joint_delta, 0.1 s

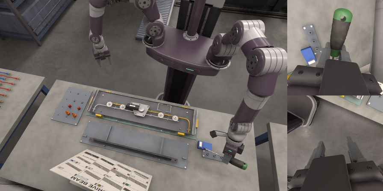R joints 58 19 37 106 2 18 -103, 229 -457 191, 0 1 -100, 67 -74 -1, 58. L joints 26 32 38 90 -1 -7 56, 482 392 161, 40 19 -90, 91 -21 36, 25. Torso joints 886. Base. Camera 768 104 1015, -44 -23 -87, -43 90 -2

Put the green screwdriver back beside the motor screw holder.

R539523499477471496557500 L510527476478542564467490 B500500500
